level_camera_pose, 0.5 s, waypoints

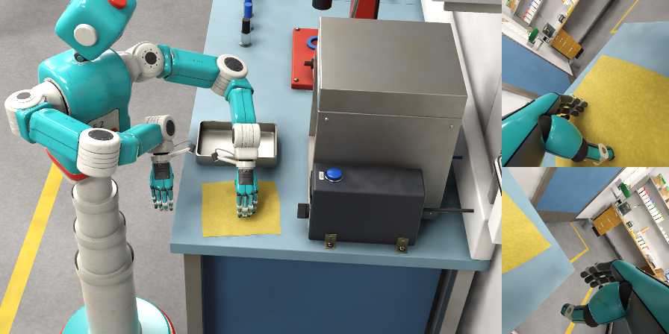R -155 1273 1305, 5 100 -4, 8 -4 -100, 38, tips 10 7 82, 14 55 83, 3 55 83, -8 56 80, -19 57 72. L 5 1325 1346, -5 100 -3, -8 3 100, 54, tips 9 2 82, 13 -63 82, 3 -63 83, -8 -64 80, -19 -64 70. Camera 2215, 2 67 74, 100 -2 0
R461818576505600496508496400038t500500500i500500500m500500500r500500500l500500500 L501831586495600497492503600054t500500500i500500500m500500500r500500500l500500500

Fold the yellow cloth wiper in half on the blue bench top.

R461818576505600497508496400038 L501831580495600496492503600054t501499500i500499500m500499500
